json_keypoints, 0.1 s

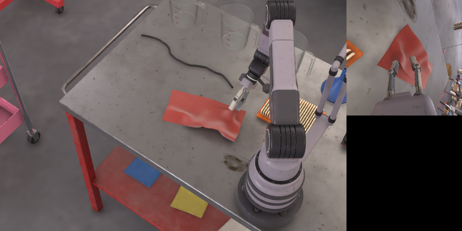R 258 -205 59, 7 66 -74, 25 71 66, 30. Camera -248 838 1656, 34 -46 -82, -81 -59 -1
{"arm": {"points": [249.6, -285.0, 148.5, 251.6, -222.9, 42.9, 264.1, -187.6, 75.5]}}

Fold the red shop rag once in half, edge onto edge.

{"arm": {"points": [276.0, -295.5, 137.3, 265.9, -233.2, 32.3, 280.7, -197.7, 63.6]}}
